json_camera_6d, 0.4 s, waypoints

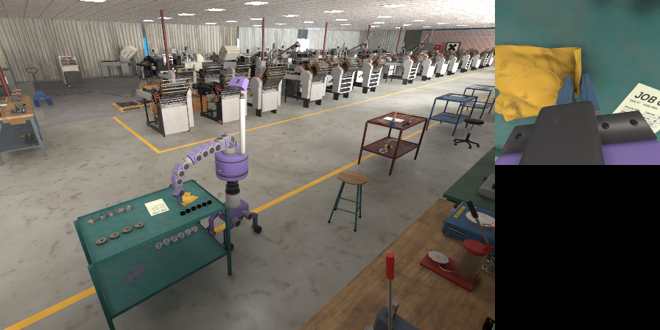R -575 315 2208, 1 90 43, -42 39 -82, 15. Base. Camera 1256, 0 -90 -43
{"arm": {"position": [-0.575, 0.315, 2.208], "rotation": [0.910, 0.171, -0.378, -0.415, 0.393, -0.821], "gripper": 0.015}, "base": [0.000, 0.000, 0.000]}

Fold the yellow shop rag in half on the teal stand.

{"arm": {"position": [-0.576, 0.304, 2.200], "rotation": [0.911, 0.171, -0.376, -0.413, 0.392, -0.822], "gripper": 0.016}, "base": [0.000, 0.000, 0.000]}
